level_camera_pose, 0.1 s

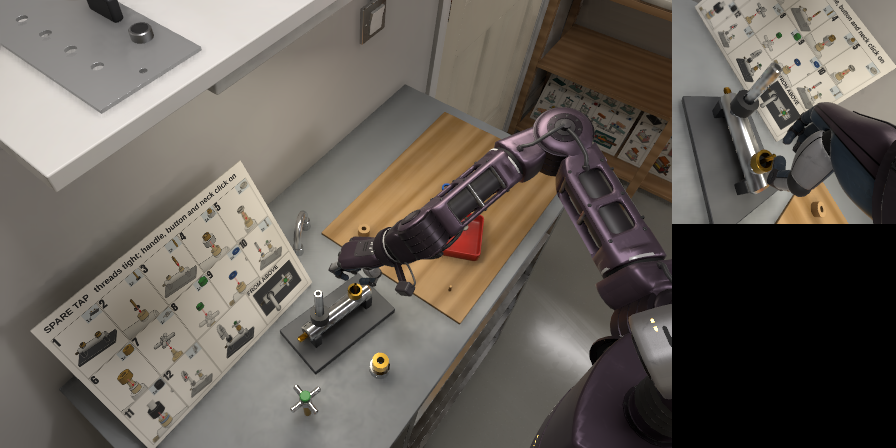R 22 855 522, -4 100 4, -97 -5 26, 9, tips 14 24 90, 14 55 92, 6 36 61, -8 34 54, -18 33 49. Base. Camera 965, -1 79 61, 100 1 0
R506714381496600504403495526009t500500500i500500500m500500500r500500500l500500500 B500500500

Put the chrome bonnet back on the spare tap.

R507710377496600504404495526009t500499500m500500501
